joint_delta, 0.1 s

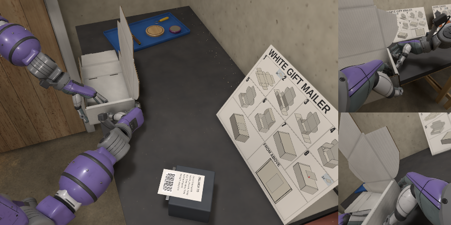R joints 31 14 -24 91 58 -34 31, 510 25 863, 5 91 -42, 100 -7 -3, 62, tips 14 -6 124, 15 99 125, 7 43 75, -10 40 66. L joints 81 55 -100 118 27 -33 82, 406 72 846, -14 -40 -91, -96 29 2, 61, tips 24 -34 125, 18 -115 120, 4 -107 126, -12 -107 122. Torso joints 470. Base. Camera 242 -648 1615, 38 56 -74, 82 -57 0

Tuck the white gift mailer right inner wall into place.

R494486499500475508511485t507509502i501496501m500500500r500500500 L513491486490525513478485t487491498i509501501m500500500r500500500 B500500500
